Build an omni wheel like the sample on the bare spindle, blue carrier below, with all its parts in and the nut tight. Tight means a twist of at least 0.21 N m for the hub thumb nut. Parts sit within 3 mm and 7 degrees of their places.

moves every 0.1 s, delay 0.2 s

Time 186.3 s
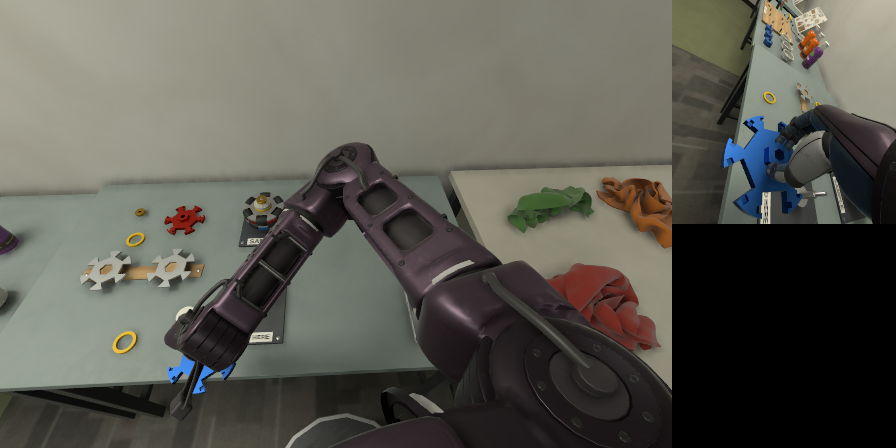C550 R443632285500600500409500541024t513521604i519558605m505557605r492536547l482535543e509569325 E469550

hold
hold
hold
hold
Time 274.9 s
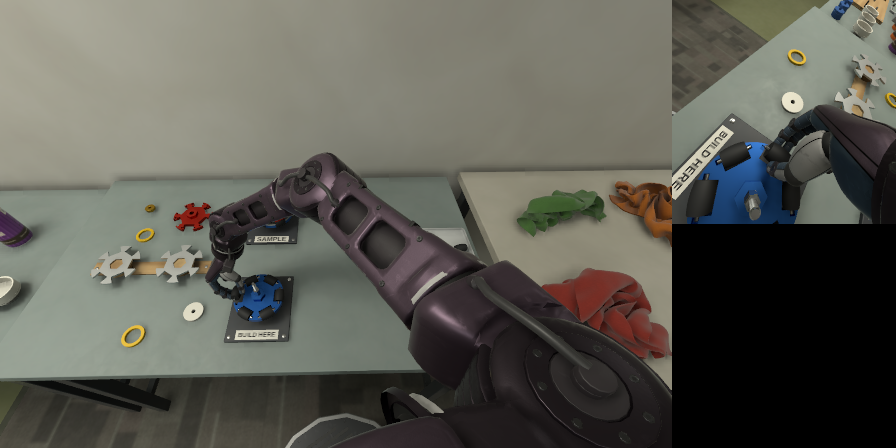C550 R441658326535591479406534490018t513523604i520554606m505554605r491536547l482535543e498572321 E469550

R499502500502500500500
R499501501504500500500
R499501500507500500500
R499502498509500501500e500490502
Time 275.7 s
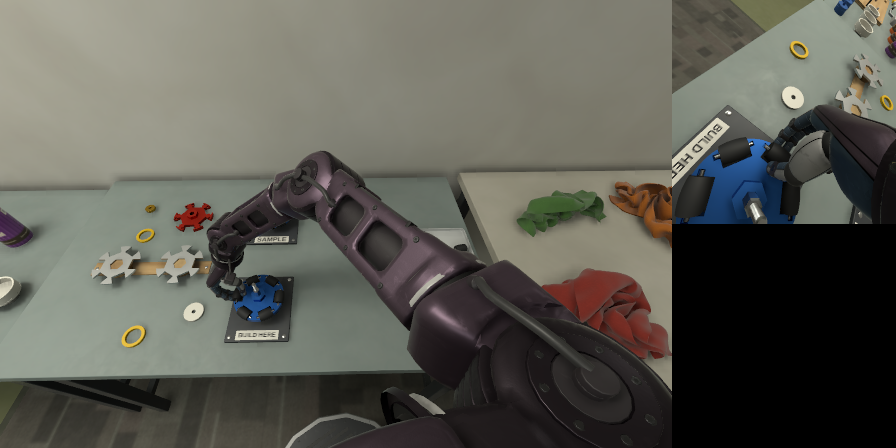C550 R441660326534594494406534495018t513523604i520554606m505554605r491536547l482535543e497570321 E469550

Re501503500
Rt501515496i499493498
hold
hold
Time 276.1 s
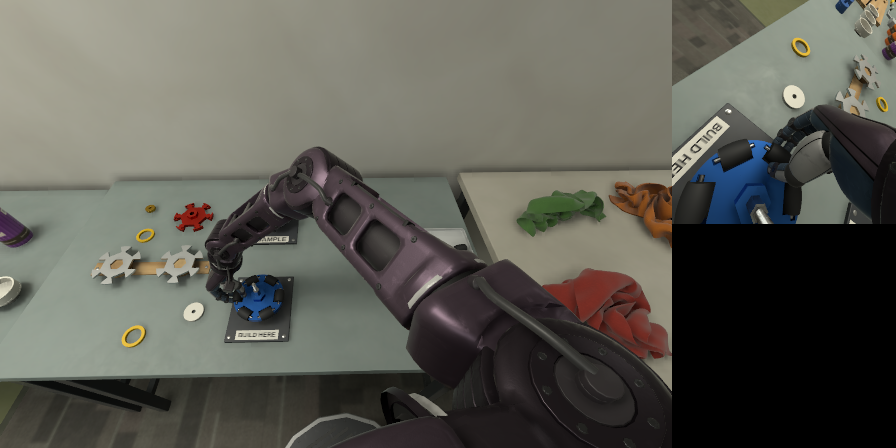C550 R441661326534594498406534496018t512523604i521553605m505554605r491536547l482535543e496568321 E469550

Rt500508498i499496499m500497499
R500499499t499500500i500499500m500499500e502502501
Rt500498500i500502500m500502500e504502501
Rt500496500i500504500m500505500
Rt500493500i500511500m500509500r500500501l500500501
Ri499509500r500500503l500498504
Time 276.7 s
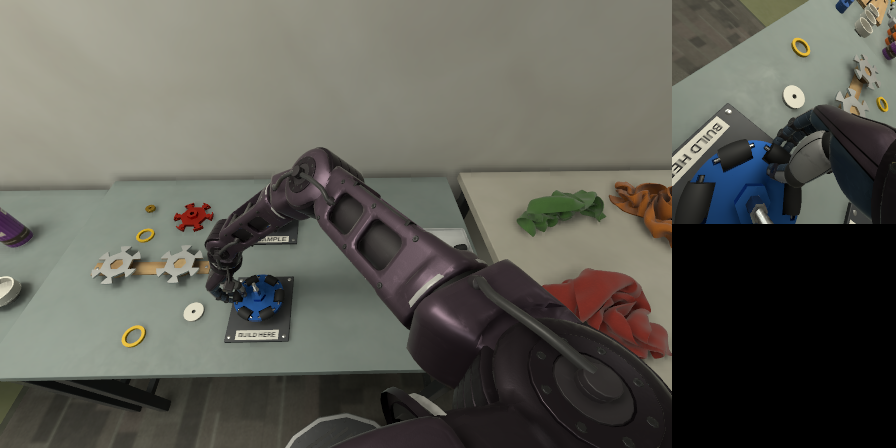C550 R441661326535594498406534496021t512521604i521554606m505555605r491536547l482535543e497569321 E469550

Rt500496500r500499503l500499503
Rm501502500r500498506l501499505
Rt501500500
Rr500500503l501499503
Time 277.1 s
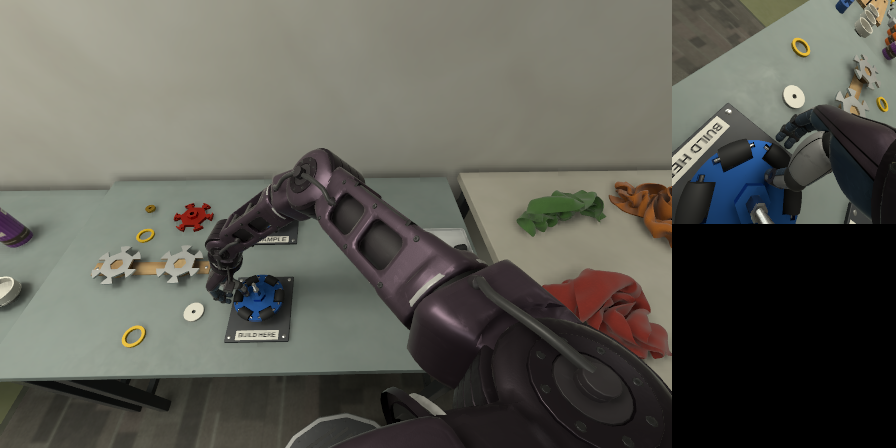C550 R441661326534594498406534496036t512515604i521563605m505563605r491536550l482533545e497569321 E469550

R500494499r500500502
R500483499l500500501e499481503
R500471499l500500501e497468504
R499463498e498461503
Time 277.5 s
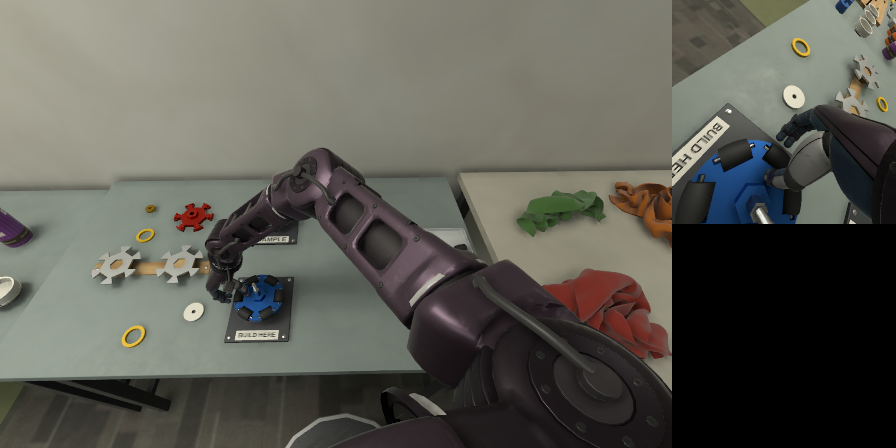C550 R441660326534594498406534496037t513515604i520564605m506564605r491535554l482533549e497568321 E469550

R499461498
R500464498
R500470498e500470498
R500476498
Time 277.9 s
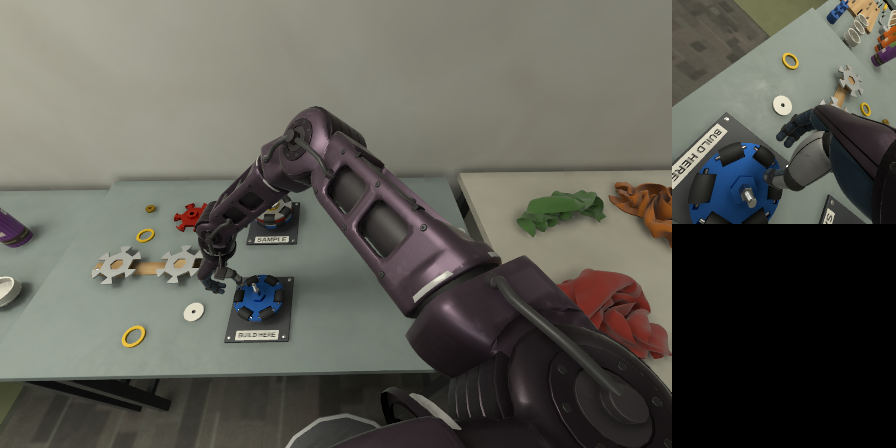C550 R441647326534594498406534496037t513515604i520564605m506564605r491534555l482533550e497554323 E469550

R500484498
R500492499
hold
hold
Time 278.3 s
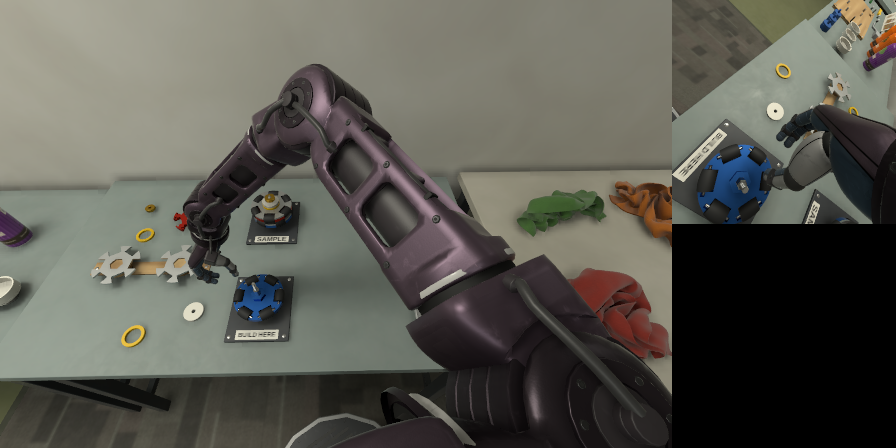C550 R441636326534594498406534496037t513515604i520564605m506564605r491534555l482533550e497543322 E469550

hold
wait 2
B502504499
B506510497
B510517494
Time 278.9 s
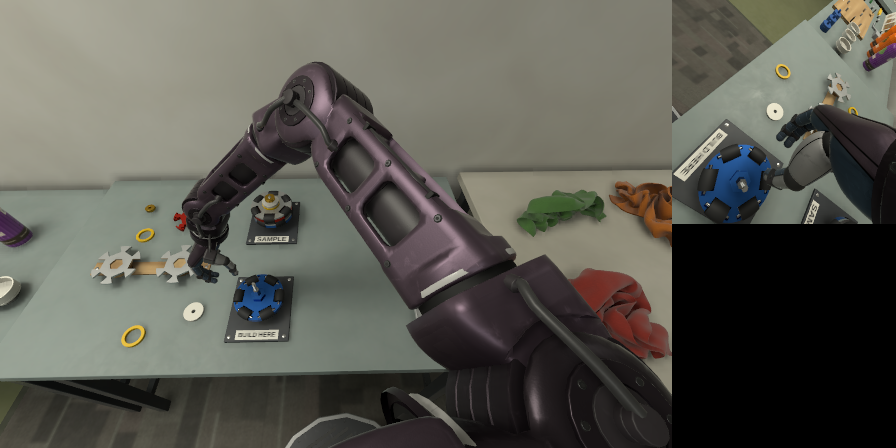C550 R441635326534594498406534496037t513515604i520564605m506564605r491534555l482533550e497543322 E469550

B514525492
B518532490
B522537488
B525543486
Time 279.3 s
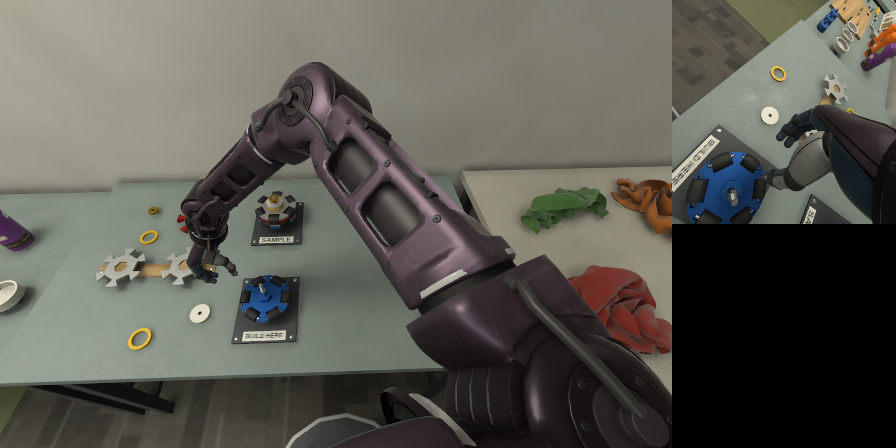C550 R440635325534594498406534496037t513515604i520564605m506564605r491534555l482533550e496543322 E469550

B528548485
B530552483
R499500499 B533556482
B535559481
